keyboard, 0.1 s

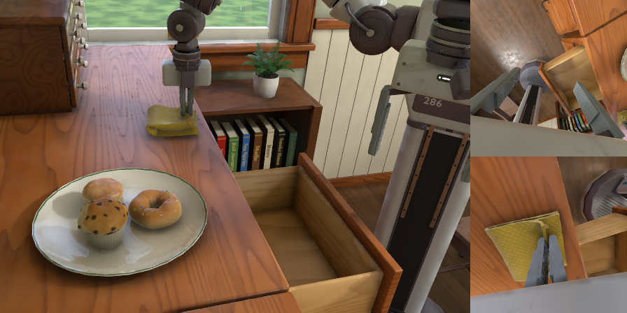R -92 452 947, 0 100 0, 99 0 16, 5. L 256 261 466, 0 100 0, -88 0 48, 104. Camera 1369, 3 51 86, 100 -6 0

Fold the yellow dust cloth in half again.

R> r2
